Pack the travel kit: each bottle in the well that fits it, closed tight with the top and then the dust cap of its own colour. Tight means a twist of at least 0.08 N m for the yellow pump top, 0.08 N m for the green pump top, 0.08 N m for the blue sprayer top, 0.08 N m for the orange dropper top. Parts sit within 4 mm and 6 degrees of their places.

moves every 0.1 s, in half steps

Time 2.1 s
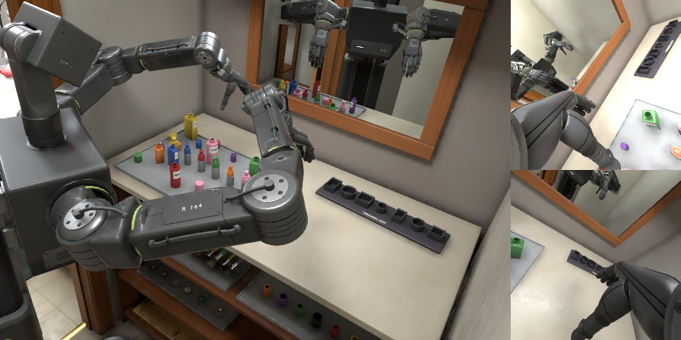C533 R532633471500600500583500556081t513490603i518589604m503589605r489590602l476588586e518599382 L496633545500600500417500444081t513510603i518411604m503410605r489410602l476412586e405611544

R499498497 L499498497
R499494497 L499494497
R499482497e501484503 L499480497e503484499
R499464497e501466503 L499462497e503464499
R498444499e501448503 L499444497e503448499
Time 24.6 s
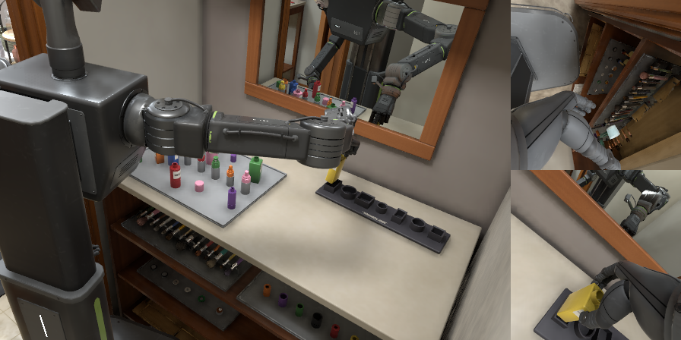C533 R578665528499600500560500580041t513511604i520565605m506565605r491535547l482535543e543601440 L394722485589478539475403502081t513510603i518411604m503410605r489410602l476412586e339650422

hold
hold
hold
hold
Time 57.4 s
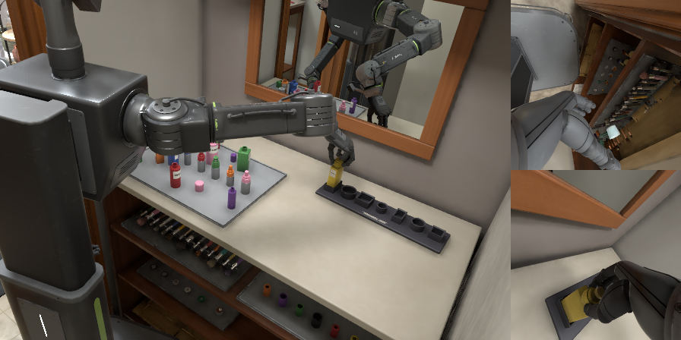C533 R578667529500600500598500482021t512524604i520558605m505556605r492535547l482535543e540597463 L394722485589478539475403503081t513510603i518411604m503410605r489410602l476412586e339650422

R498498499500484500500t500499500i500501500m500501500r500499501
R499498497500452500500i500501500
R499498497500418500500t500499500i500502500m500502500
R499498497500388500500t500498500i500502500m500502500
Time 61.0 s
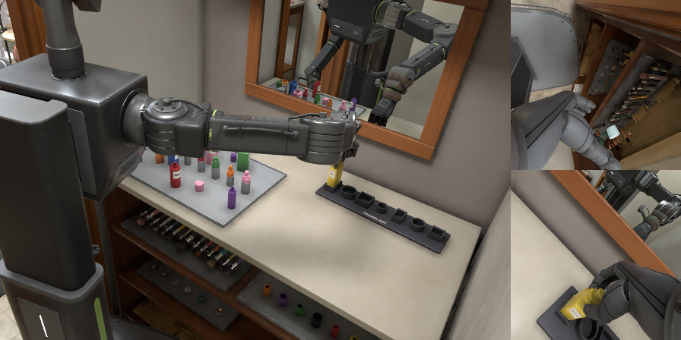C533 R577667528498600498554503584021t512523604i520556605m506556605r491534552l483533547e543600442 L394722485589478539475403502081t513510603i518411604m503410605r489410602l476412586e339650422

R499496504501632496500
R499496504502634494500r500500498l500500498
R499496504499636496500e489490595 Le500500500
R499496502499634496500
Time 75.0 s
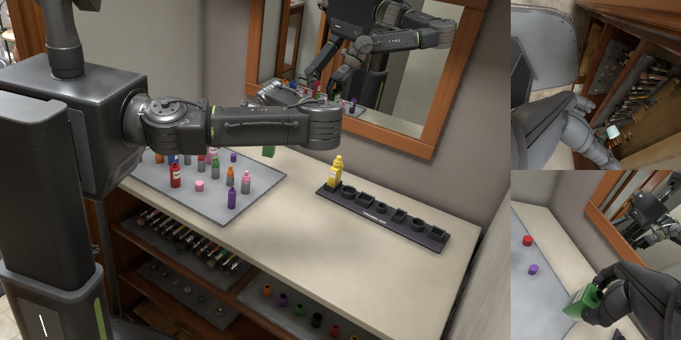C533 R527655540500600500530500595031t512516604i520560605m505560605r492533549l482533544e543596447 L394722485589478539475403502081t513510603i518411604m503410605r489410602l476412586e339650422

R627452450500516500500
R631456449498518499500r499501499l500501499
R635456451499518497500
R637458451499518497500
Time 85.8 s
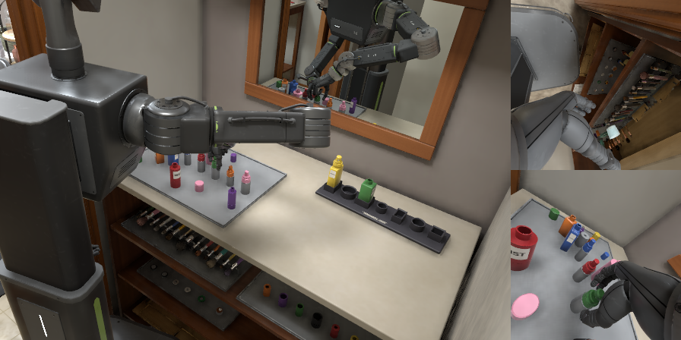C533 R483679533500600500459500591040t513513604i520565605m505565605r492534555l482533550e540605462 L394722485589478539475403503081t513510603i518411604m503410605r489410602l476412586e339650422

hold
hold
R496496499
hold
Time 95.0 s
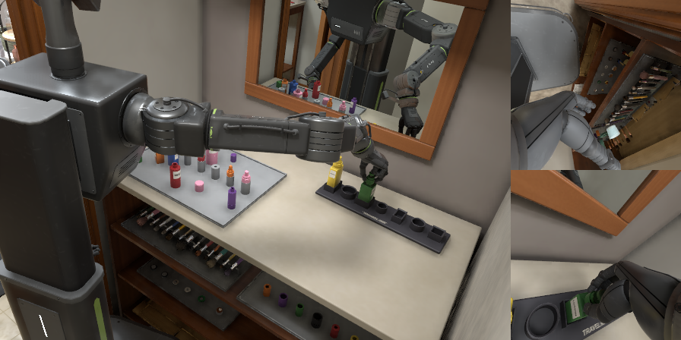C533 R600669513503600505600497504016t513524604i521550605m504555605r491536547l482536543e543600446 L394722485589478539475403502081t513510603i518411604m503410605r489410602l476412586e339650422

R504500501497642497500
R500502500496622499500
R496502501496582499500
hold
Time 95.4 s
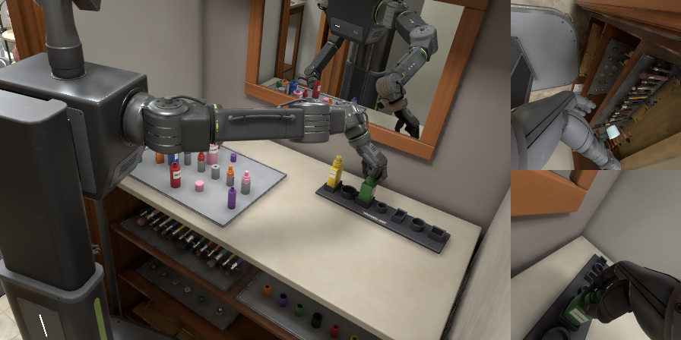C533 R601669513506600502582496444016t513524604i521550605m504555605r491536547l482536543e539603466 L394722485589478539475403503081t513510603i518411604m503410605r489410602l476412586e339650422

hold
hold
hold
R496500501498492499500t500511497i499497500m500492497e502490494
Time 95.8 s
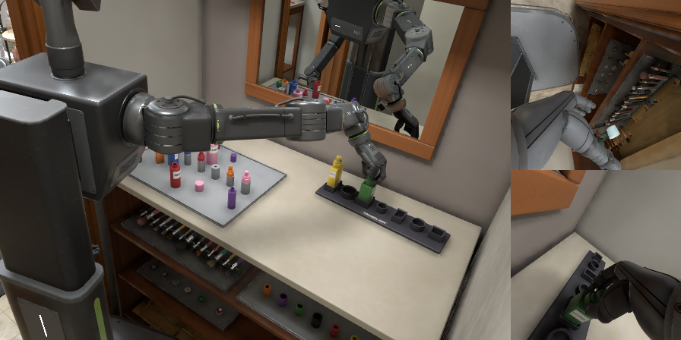C533 R601669513506600500576496435016t513524604i521550605m504555605r491536547l482536543e538604468 L394722485589478539475403502081t513510603i518411604m503410605r489410602l476412586e339650422

R496500501496480499500t500504499i500499500m500497499
R494498498494448498500t500499500i500500499m500501500
R495498496494414500500t500499500i500501499m500501500
R495498494492390499500t500498500i500502500m500502500
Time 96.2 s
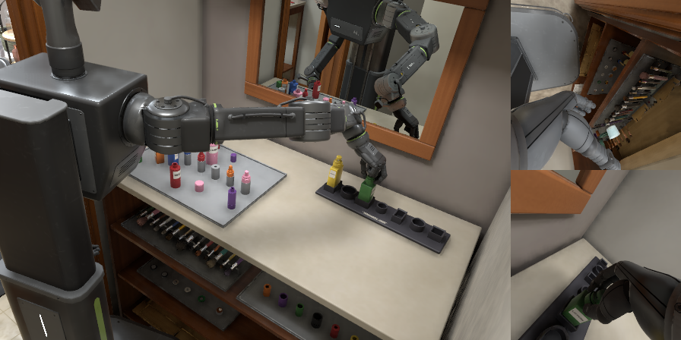C533 R601669513507600499585493448019t513522604i521551605m504556605r491536547l482536543e540601462 L394722485589478539475403503081t513510603i518411604m503410605r489410602l476412586e339650422

R494498494493378502500t500498500i500503500m500502500
R493496496493376502500t499495500i500506500m500505500r500500501l500500501
R493496496494374505500t499494500i500508500m501505500l500498502
R496496499496376505500t499496500i499507501r500498505l501498505
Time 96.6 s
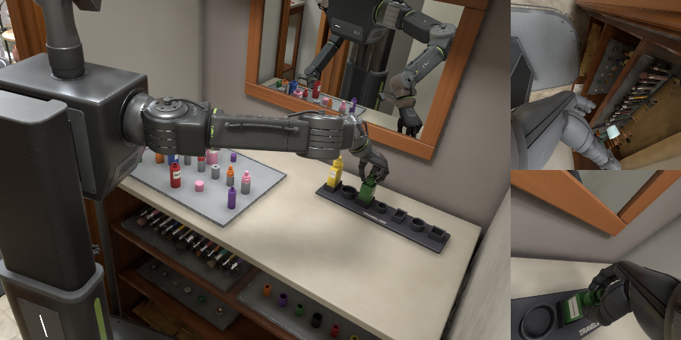C533 R600669512506600499598494521029t513518604i521557605m504561605r491536548l481535544e543601444 L394722485589478539475403502081t513510603i518411604m503410605r489410602l476412586e339650422

R499498497498378506500t500499500r500499503l500499503
R503496499498386506500l501498503
R503494499501392504500i500501500r500500502l501499502
R504494499499396504500l501499502
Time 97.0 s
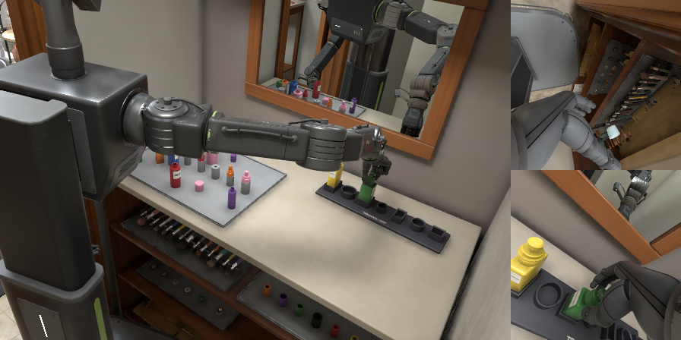C533 R599670512502600499570499571033t513517604i520562605m505562605r491534551l482533548e543601437 L394722485589478539475403502081t513510603i518411604m503410605r489410602l476412586e339650422

R504494501501394504500e499514550
R503494503501400504500r500500502l500500501
R500494506505428504500
R496494505r500500502
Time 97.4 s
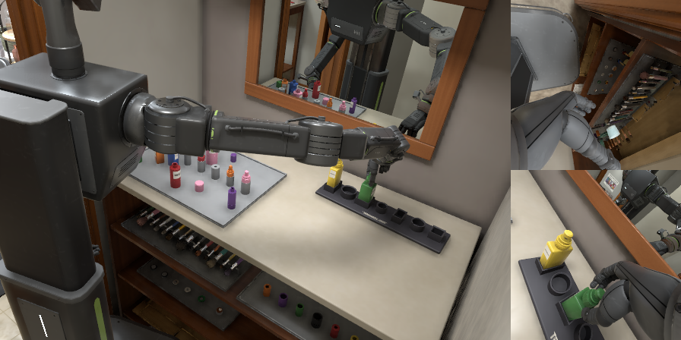C533 R600669512500600498521502598033t513517604i520562605m505562605r491534554l482532549e543604446 L394722485589478539475403502081t513510603i518411604m503410605r489410602l476412586e339650422

R496496501503486499500
hold
hold
R498498499500500500500i500499500m500499500
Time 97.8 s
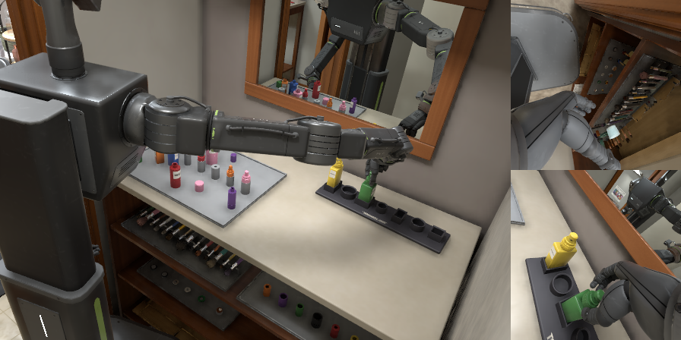C533 R600669512500600500510500599033t513517604i520562605m505562605r491534555l482532550e542605447 L394722485589478539475403502081t513510603i518411604m503410605r489410602l476412586e339650422

Rt500504500i500495500m500495500
Rm500495500
Rt500504500i500495500m500495500
Rt500503500i500495500m500495500
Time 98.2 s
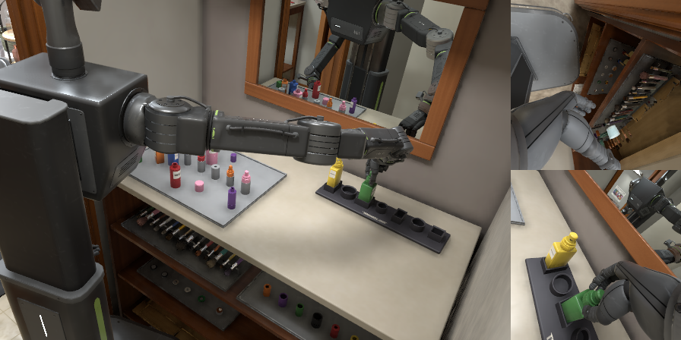C533 R600669512500600500510500600025t513520604i520558605m505558605r491534555l482532550e542605448 L394722485589478539475403502081t513510603i518411604m503410605r489410602l476412586e339650422

Rt500503500i500495500m500495500
Rt500501500i500495500m500494500
R498498499498526499500i500499500m500499499
R499500497498562499500t500508498i499497499m500497498r500500499
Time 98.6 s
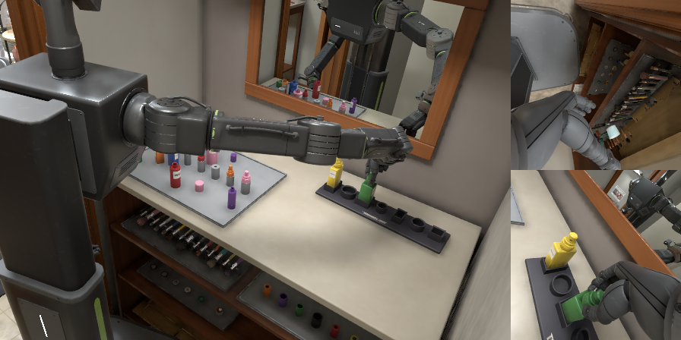C533 R600669512500600500512501599021t513520605i520553606m505553606r491534555l482532550e542605447 L394722485589478539475403502081t513510603i518411604m503410605r489410602l476412586e339650422

R499500497498594499500t501515496i499495498m500495497r500500497l501501498
R496498499503606499500t502518495i499493497m500492497
R496496501503608499500t502516496l501500498
R495496503503614497500i499493498m500491497r500500498l500500498
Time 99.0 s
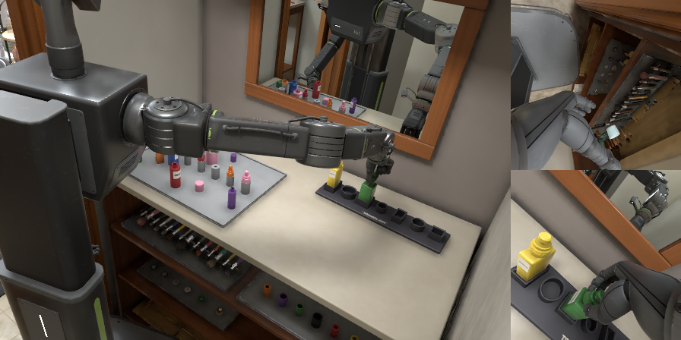C533 R600669512499600498562502579018t512522604i520552605m505554605r491534553l483533548e543601439 L394722485589478539475403502081t513510603i518411604m503410605r489410602l476412586e339650422

R497496501503622497500r500500498
R499496502501628496500m499491497r500500498l500500498
R502496501501630496500
R502496501499632497500r500500498l500501498
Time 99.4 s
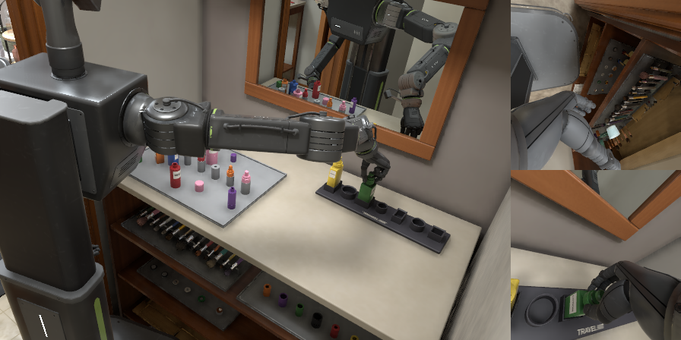C533 R600669512499600500598501522018t512522604i520552605m505554605r492534550l482533545e543600444 L394722485589478539475403502081t513510603i518411604m503410605r489410602l476412586e339650422

R500498500499632497500e487500613
R497500501498632499500
R495498503498622499500t503516496r500501498l500501499
R493498502498586499500
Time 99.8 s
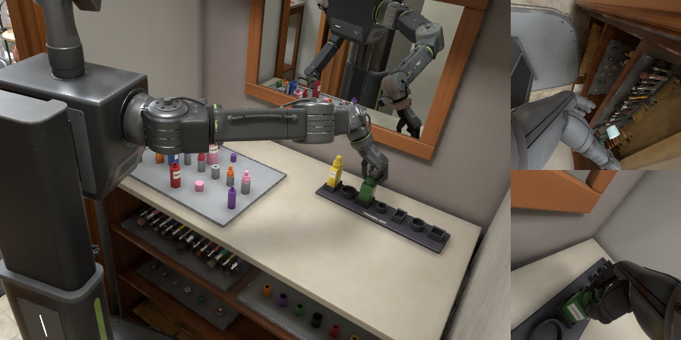C533 R601669512500600501588501452018t512523604i521552605m505554605r492534548l482534544e540601462 L394722485589478539475403503081t513510603i518411604m503410605r489410602l476412586e339650422

hold
R494500498498518499500
Rt502513496m500493497r500501499
R496498499t502511497i498494498m500494498
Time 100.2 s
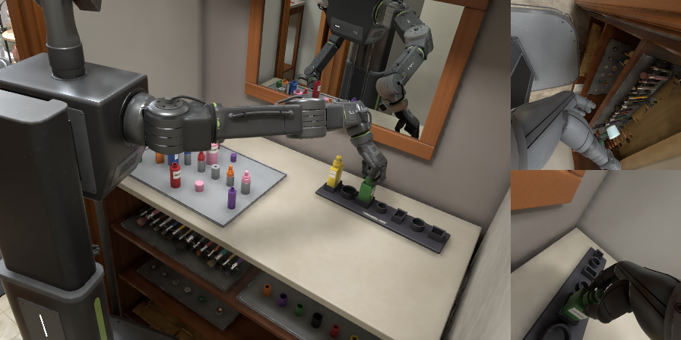C533 R600669512500600501576500435018t513523604i521553605m505554605r492535547l482535543e538603469 L394722485589478539475403503081t513510603i518411604m503410605r489410602l476412586e339650422

Rt502510497i498495498
R496496501500494500500t501505499i499497499m500497499e503490499
R498496499500488500500t500501500i501500500m500501500r500499500
R499496497500462500500t500499500i501501500
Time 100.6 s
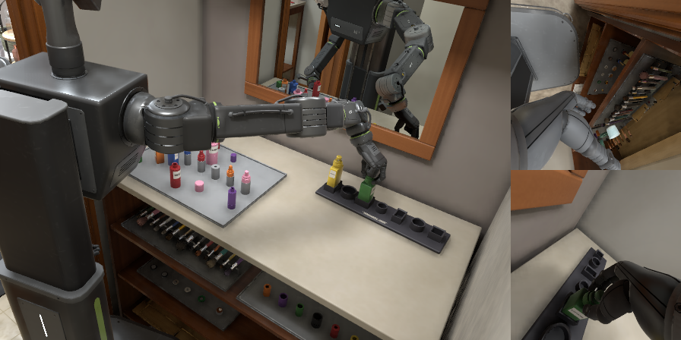C533 R600669512500600500577500436019t513521604i520553605m505554605r492536547l482535543e538602469 L394722485589478539475403502081t513510603i518411604m503410605r489410602l476412586e339649422

R499498497500428500500t500499500i500502500m500502500
R497498497500398500500t500499500i500502500m500502500
R495498496500380500500t500497500i500503500m500503500
R495496496502376501500t500495500i500507500m500506500r500499502l500499503
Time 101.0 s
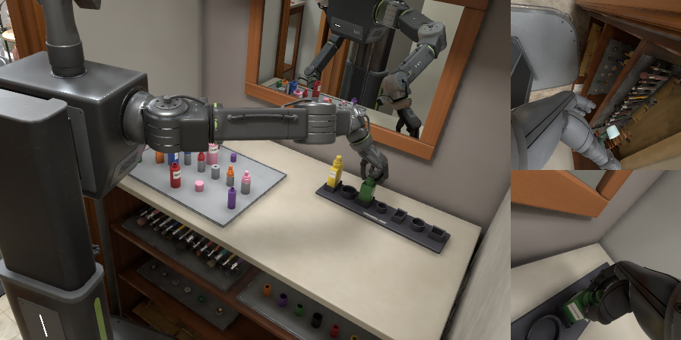C533 R600669512500600499598500479025t513519605i521556605m505557606r492535547l482535543e542599455 L394722485589478539475403502081t513510603i518411604m503410605r489410602l476412586e339649423

R496496499502374501500t500497500r500499505
R496496499502376501500r500499504
R499498497502376501500l501498503
R499496497503380499500r500501503l501499503
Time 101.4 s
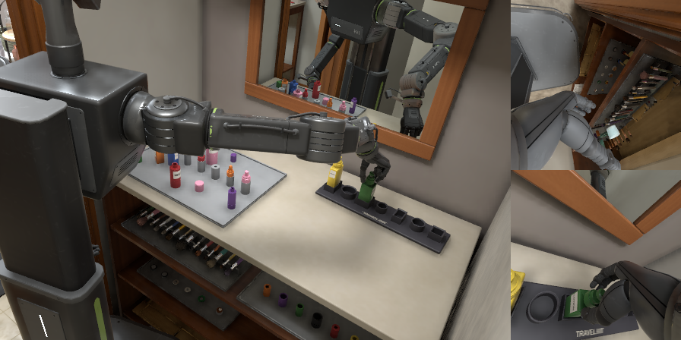C533 R600669512499600498588502547033t513516605i520562605m505562606r492533551l482533547e543600441 L394722485589478539475403502081t513510603i518411604m503410605r489410602l476412586e339649423

R501496498503386499500l501499502
R503496499503388499500r500501503l500500501
R504494501503388499500r500500502l500500501
R501494504506392500500
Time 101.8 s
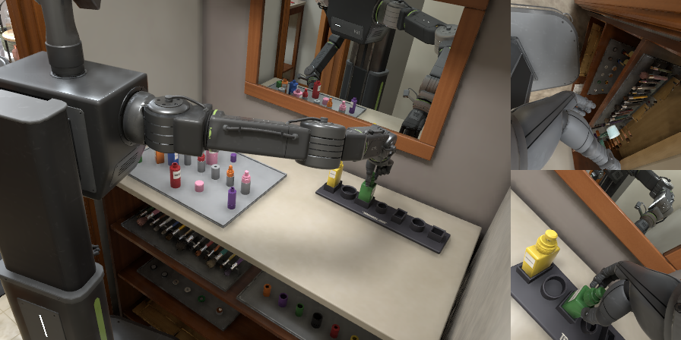C533 R600670511499600497550503586033t513516605i520562605m505562606r492534554l482532549e543602440 L394722485589478539475403502081t513510603i518411604m503410605r489410602l476412586e339649423

R498494506506422500500
R496496505506456500500
hold
hold
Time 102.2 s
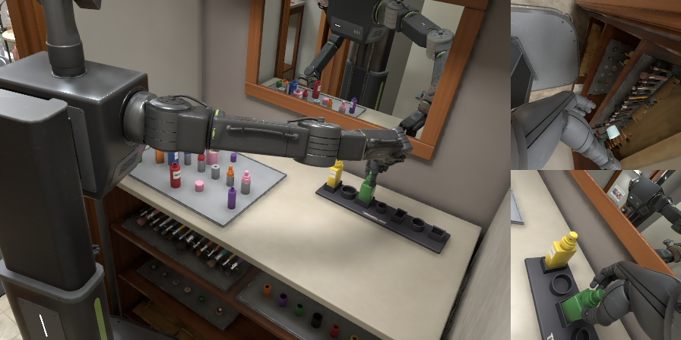C533 R600669512500600500510500599033t513516605i520562605m505562606r492534555l482532550e542606447 L394722485589478539475403503081t513510603i518411604m503410605r489410602l476412586e339649423

hold
Rt500501500m501499500
Rt500505500i500495500m501494500
Rt500505500
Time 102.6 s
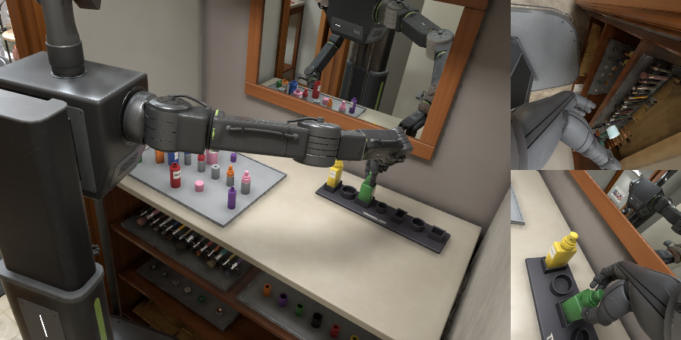C533 R600669512500600500510500600030t513518605i520561605m506560606r492534555l482532550e542606447 L394722485589478539475403502081t513510603i518411604m503410605r489410602l476412586e339649423

Rt500505500i500495500m500494500
Rt500505500i499495500m500494500
Rt500502500i500495500m500494500
Rt500499500i500495500m500499499
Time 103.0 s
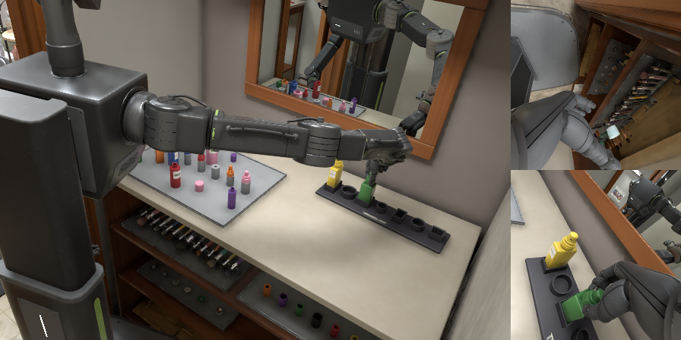C533 R600669512500600500510500600021t513521605i520554605m506554606r492534555l482532550e542606447 L394722485589478539475403502081t513510603i518411604m503410605r489410602l476412586e339649423

R499498497498522499500t500505499i500499500m499497499
R499498496498558499500t500513497i499498499m499495498r500500499l500501499
R497498495498590499500t501518495i499495498m499492497r500500497l501500498
R494498498500606500500t502517495i499493498m500491496l501500498
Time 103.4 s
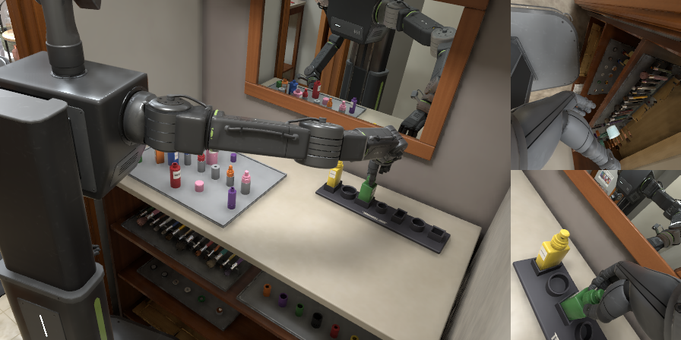C533 R600669512500600498534502594019t512523604i520554605m505554606r492534554l482533549e543603442 L394722485589478539475403502081t513510603i518411604m503410605r489410602l476412586e339649423

R493496502503608499500t502517495i499492498m500490496r500500498l501500498
R496496505503614499500t502516495r500500498l500500498
R499498504503622497500r500500498l500500498e501486523 Le500502500
R501498503501628496500r500500498l500500498
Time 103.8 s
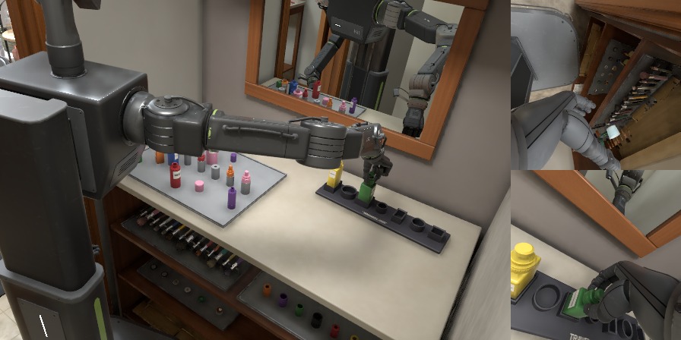C533 R600669512498600499577502563018t512523604i521553605m505554606r492534552l483533546e543601439 L394722485589478539475403502081t513510603i518411604m503410605r489410602l476412586e339649423

R502496501501630496500
R501496498499630496500r500500498l500501498
R498496499499632497500e488498612
R498498499498632499500
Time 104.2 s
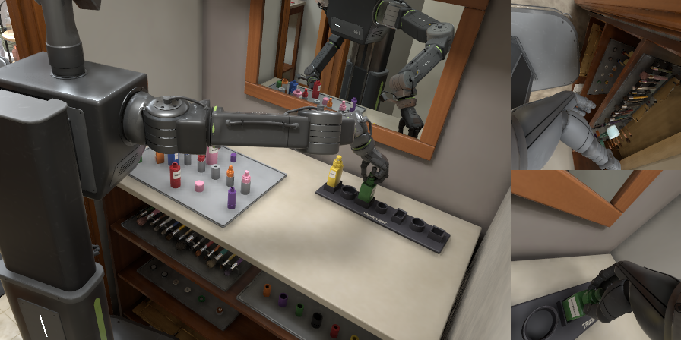C533 R600669512499600501599501488018t512523604i521553605m505554606r492534549l482534544e542600451 L394722485589478539475403502081t513510603i518411604m503410605r489410602l476412586e339650422

R496498501498624499500i498492497r499501498l500501499
R494498500496590499500
hold
R494498500497520501500
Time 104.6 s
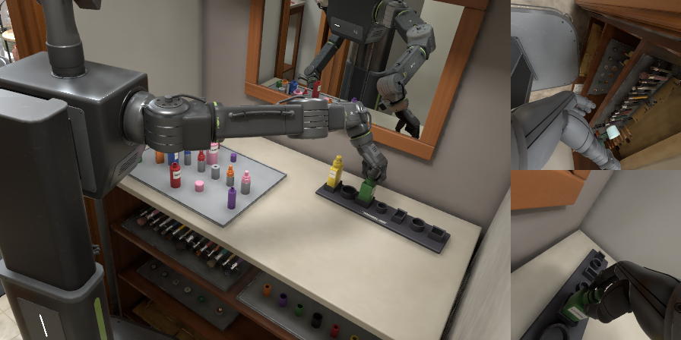C533 R600669512500600500578500437018t512523604i520553605m505554606r491535547l482535543e538602468 L394722485589478539475403503081t513510603i518411604m503410605r489410602l476412586e339649422

hold
R496498499500502500500t503517495r500501499
hold
hold
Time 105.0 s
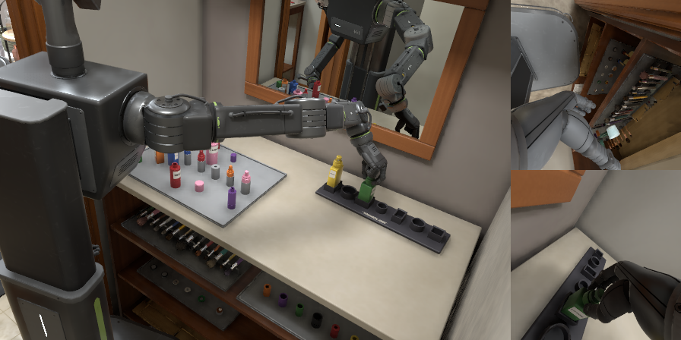C533 R600669512500600500576500435018t513523604i520553605m505554606r491536547l482535543e538603469 L394722485589478539475403503081t513510603i518411604m503410605r489410602l476412586e339649422

hold
R498496499500492500500t501509498i499496499m500496499
R498496499500480500500t499500500i500499500m500499500
R498496499500448500500t500499500i500501500m500501500
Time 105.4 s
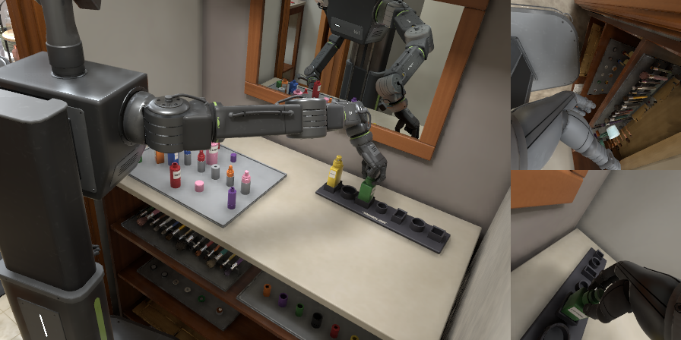C533 R600669512500600500578500438019t513522605i520554605m505554606r491536547l482535543e538602468 L394722485589478539475403503081t513510603i518411604m503410605r489410602l476412586e339649422

R499498497500414500500t500499500i500502500m500502500
R497498497500390500500t500499500i500502500m500502500e527480387 Le500502500
R495498496502378501500t500498500i500503500m500503500
R495498496502376501500t500494499i500506500m500507499r500499503l500500502
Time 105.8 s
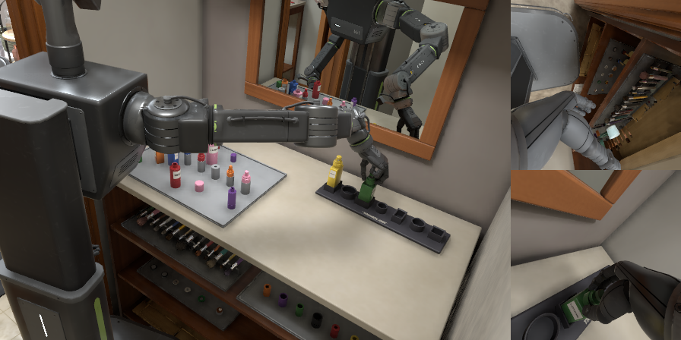C533 R600669512500600499599500486024t513520605i520556605m505557606r491536547l482535543e542599453 L394722485589478539475403502081t513510603i518411604m503410605r489410602l476412586e339650422

R495498496502374501500t500495500m500506499l500499503
R497496497502376501500t500498500r500499506l500498505
R497498497502378501500m500501500l500500503
R499496497502382501500l500500503
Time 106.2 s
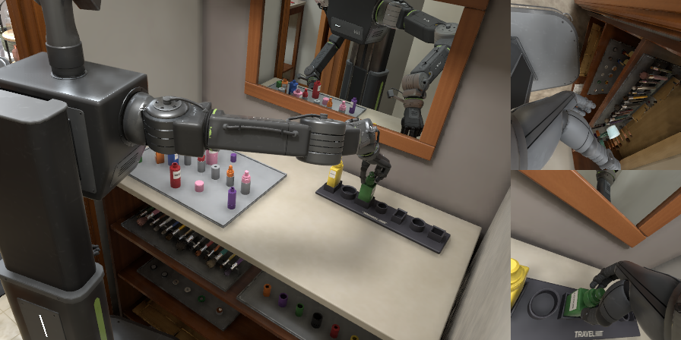C533 R599670512499600499585502553033t513516605i520561605m505562605r491534552l482533547e543600439 L394722485589478539475403502081t513510603i518411604m503410605r489410602l476412586e339650422

R503496499503386499500r500500502
R504494499503388499500
R504496501503386499500i500501500l501500501
R501496503504402499500r500500501
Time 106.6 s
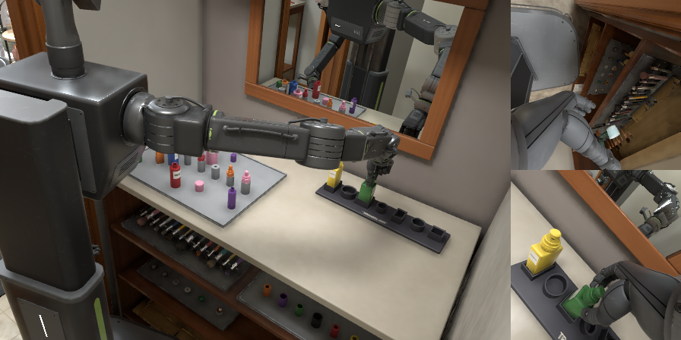C533 R600670511499600497537503593033t513516605i520562605m505563605r491534554l482533549e543603441 L394722485589478539475403502081t513510603i518411604m503410605r489410602l476412586e339650422

R498496506506436500500
R497496503
Rl500499501
hold
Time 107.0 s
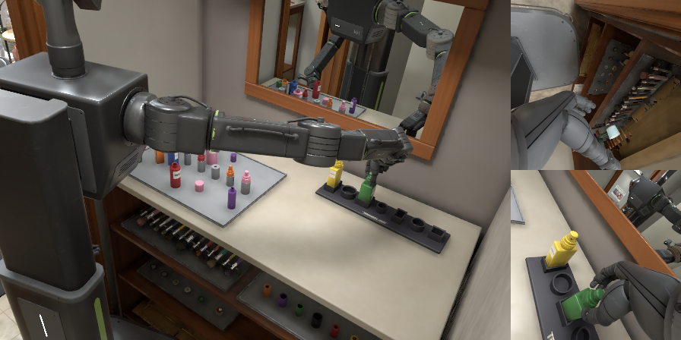C533 R600669512500600500510500600034t513516605i520562605m505563605r492534555l482533550e542606447 L394722485589478539475403503081t513510603i518411604m503410605r489410602l476412586e339650422

hold
Rt500503500i500497500m500497500
Rt500505500i500495500m500495500
Rt500505500i500495500m500495500
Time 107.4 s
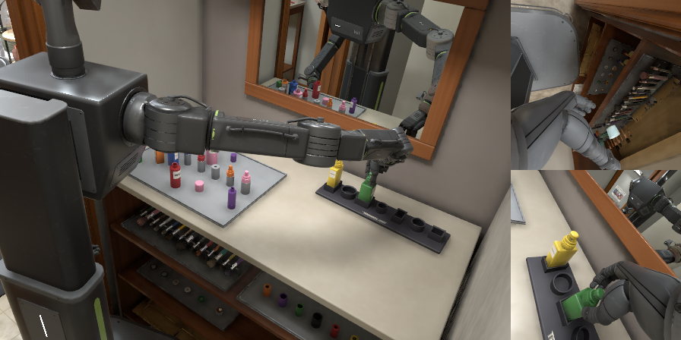C533 R600669512500600500510500600029t513519605i520560605m505560605r492534555l482532550e542606447 L394722485589478539475403502081t513510603i518411604m503410605r489410602l476412586e339650422

Rt500505500i500495500m500495500
Rt500504500i500495500m500495500
Rt500504500i499495500m500495500
R498498499500506500500t500501500i499499500m500499500
